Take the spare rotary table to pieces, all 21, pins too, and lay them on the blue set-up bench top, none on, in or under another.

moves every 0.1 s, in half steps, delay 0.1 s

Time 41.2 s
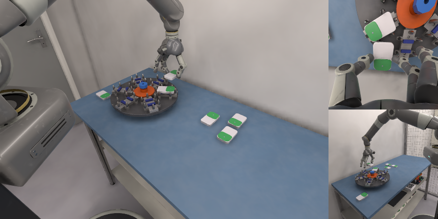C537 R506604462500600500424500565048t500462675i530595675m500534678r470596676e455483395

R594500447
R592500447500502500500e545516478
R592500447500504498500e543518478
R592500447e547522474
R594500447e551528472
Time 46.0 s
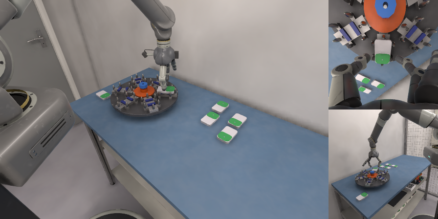C537 R494609447500600500517500599068t500453675i530624657m500545678r470625657e440474397

R500524502t500505500m500495500
R500514500t500505500m500495500
R500510498t500505500m500495500
Rt500505500m500495500
R500502500t500505500m500495500
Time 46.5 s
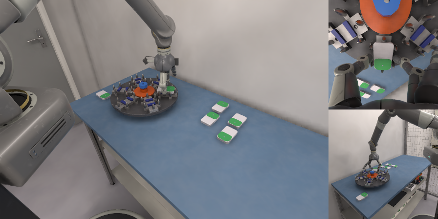C537 R494616447500600500517500599054t500460676i530624657m500537678r470625657e442479399

Rt500501500m500497500
Rt500505499i500496503m500491498r500496504
Rt500509498i500493506m500484496r500493506
R500498500t500511497i500492506m500482495r500493506
R500494500t500513497i500492506m500482495r500492506
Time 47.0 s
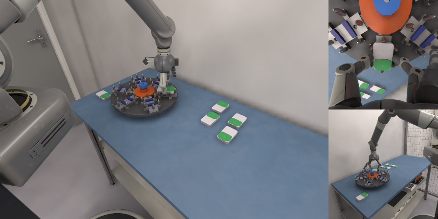C537 R494616447500600500517500599049t500462676i530620661m500534678r470620661e442479399

R500486500i500492506r500492506
R500476500i500492505m500482495r500492506
R500464498i500492505r500492505e486482494
R508446492498506500500i500492505r500492505
R517434483500512500500i500492505r500492505
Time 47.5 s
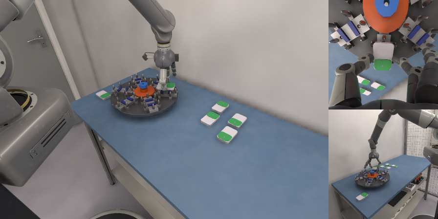C537 R494610447500600500518500598048t500462675i530607669m500534678r470608670e440475397

R545450460500520500500i500492504r500492504
R572472439498526502500i500491504
R582492431498530502500
R582506431500530500500i500496502r500496502
R570534438500528500500
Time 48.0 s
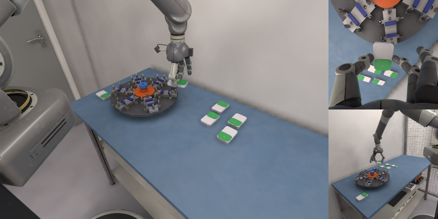C537 R511600433500600500540500592048t500462675i530596675m500534678r470599674e445469391

R558564450500528500500
R541588467500530500500
R523598481500528500500
R510594490500526498500e519566525
R504582496500522498500e511560524
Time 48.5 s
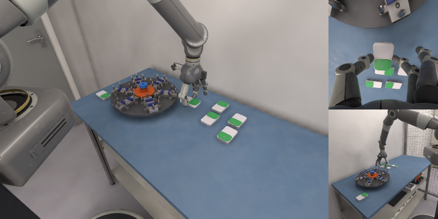C537 R523621422499600499563501577048t500462675i530594676m500534678r470596676e458482393

R502560500502512498500e508542514
R500538502e506524506
R500520500e504512502
R498510500e502504500
hold
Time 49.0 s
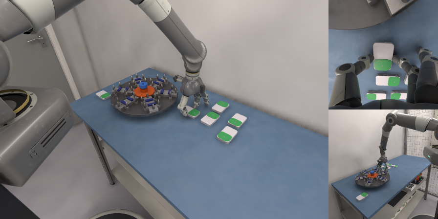C537 R523634422500600500569500572048t500462675i530594676m500534678r470596676e460493397

R500500500
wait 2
Rt500506499m500491498
R500498500t500501500m500499500
Rt500498500m500501500
R500498500t500497500m500502500
Rt500496500m500503500
Rt500495500i500509496m500505500r500508496
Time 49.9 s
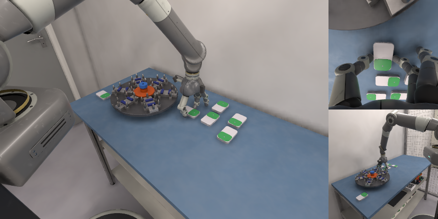C537 R523634422500600500569500572053t500460676i530594676m500536678r470596676e460493397

Rt500497500i500519490r500517491
Ri500520488r500520487
R500496500t500504500i500521485m500495500r500521485
R500482500t500512500m500488500
R500464500500498500500m500488500
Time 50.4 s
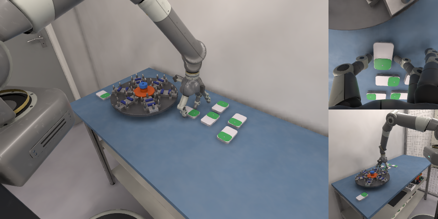C537 R523634422500600500569500572059t500457676i530616664m500540678r470616664e460492397

R498442502500486500500t500512500m500489500
R494426506500474500500t500502500m500497500
R486420514498468500500t500505499i500496503m500491498r500497503
R479424529498466500500t500501500i500501499m500499500r500500499
R468442545498466500500t500504499i500499501m500494498r500499501
